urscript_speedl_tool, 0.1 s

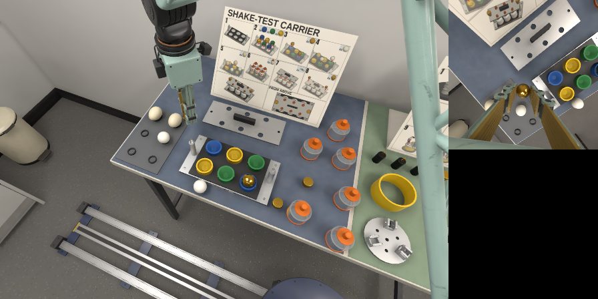R -114 579 486, -1 100 0, 38 1 -92, 39. Base. Camera 680, 0 86 52, 100 0 0

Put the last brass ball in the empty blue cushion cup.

speedl(in_tool([0.130, 0.136, -0.002, 0.00, 0.00, 0.00]), a=5)
rq_move(209)
set_base([0.000, 0.000, 0.00])
